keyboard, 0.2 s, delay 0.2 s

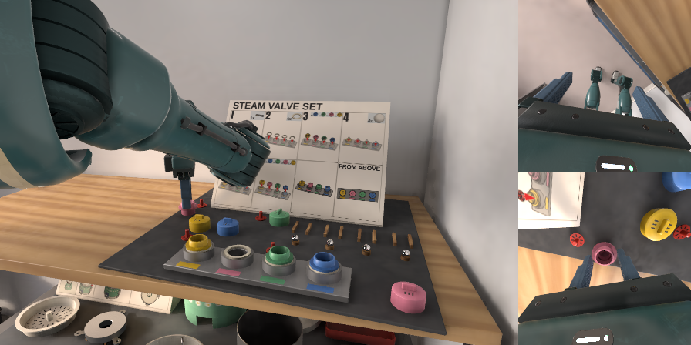R -179 279 780, 0 100 1, 15 1 -99, 44. L -595 85 495, 0 100 0, 96 0 28, 110. Base. Camera 1141, 0 26 97, 100 1 0

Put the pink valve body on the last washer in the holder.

R> f1 x17
